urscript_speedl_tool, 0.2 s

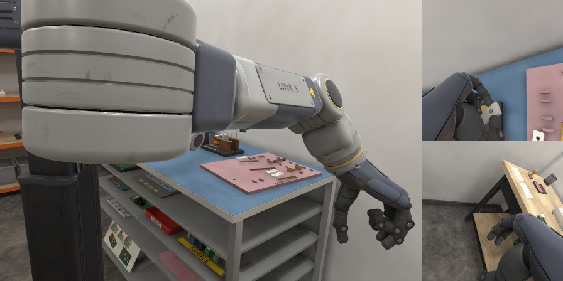R 253 253 411, 1 100 0, 100 -1 -3, 49, tips 15 14 125, 24 79 126, 6 78 125, -10 40 66, -21 40 60. L 170 303 1345, 0 100 -1, -44 0 -90, 7, tips 18 -31 106, 18 -62 107, 7 -45 62, -10 -43 56, -22 -42 51. Base. Camera 428, 1 25 97, 100 -4 0

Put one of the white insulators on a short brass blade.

speedl(in_tool([0.000, 0.000, 0.000, 0.00, 0.00, 0.00]), a=5) # right
rq_move(124) # right
set_thumb([0.000, 0.000, 0.000]) # right
set_index([0.000, 0.000, 0.000]) # right
set_middle([0.000, 0.000, 0.000]) # right
set_ring([0.000, 0.000, 0.000]) # right
set_little([0.000, 0.000, 0.000]) # right
speedl(in_tool([-0.137, -0.122, -0.047, 0.00, -0.02, 1.02]), a=5) # left
rq_move(255) # left
set_thumb([0.000, 0.000, 0.000]) # left
set_index([0.000, 0.000, 0.000]) # left
set_middle([0.000, 0.000, 0.000]) # left
set_ring([0.000, 0.000, 0.000]) # left
set_little([0.000, 0.000, 0.000]) # left
set_base([0.000, 0.000, 0.00])
